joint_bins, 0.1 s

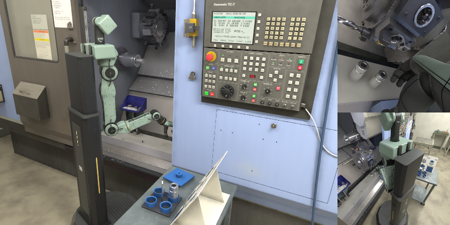R joints 21 -7 114 1 -62 -7, 533 -153 803, 12 -10 -99, 95 -26 14, 66, tips 19 13 148, 31 99 150, 8 99 150, -13 49 79. Torso joints 644. Base. Camera -758 -1524 1688, 63 70 -34, 74 -67 2

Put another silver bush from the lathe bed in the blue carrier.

126 133 111 119 146 142 148 128 128 128 128 128 128 128 128 128 128 128 128 128 128 128 128
